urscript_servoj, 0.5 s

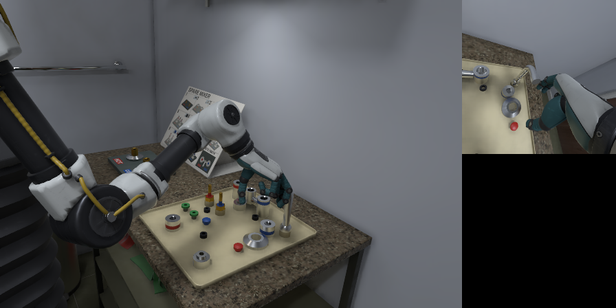R joints 12 19 98 -12 -89 55, 462 -419 142, 0 0 -100, 54 -84 0, 73, tips 15 3 124, 24 91 126, 6 91 125, -10 41 66, -21 39 60. Torso joints 460. Base. Camera -163 -694 512, 81 47 -36, 52 -85 5
servoj([0.2137, 0.3263, 1.7093, -0.2115, -1.5582, 0.9543])
rq_move(60)
set_thumb([0.015, 0.003, 0.124])
set_index([0.024, 0.091, 0.126])
set_middle([0.006, 0.091, 0.125])
set_ring([-0.010, 0.041, 0.066])
set_little([-0.021, 0.039, 0.060])
set_torso([0.460])
set_base([0.000, 0.000, 0.0000])

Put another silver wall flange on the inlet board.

servoj([0.1661, 0.2780, 1.5372, -0.2704, -1.3471, 1.0194])
rq_move(61)
set_thumb([0.015, 0.002, 0.124])
set_little([-0.021, 0.039, 0.059])
set_base([0.000, 0.000, -0.0005])
